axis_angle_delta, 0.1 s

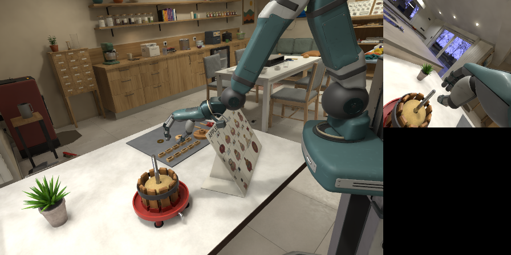R 570 83 307, 48 8 -88, 87 8 48, 21, tips 15 29 125, 23 65 125, 6 65 125. Base. Camera 313 719 656, 26 -87 -42, -97 -25 -9

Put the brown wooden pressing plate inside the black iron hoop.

position: 0.0 0.0 0.0; rotation: 0.47 -0.44 0.77 0.1; gripper: 2.1; thumb: 0.0 -0.1 0.0; index: 0.0 0.0 0.0; middle: 0.0 0.0 0.0
base: 0.1 0.0 -0.2
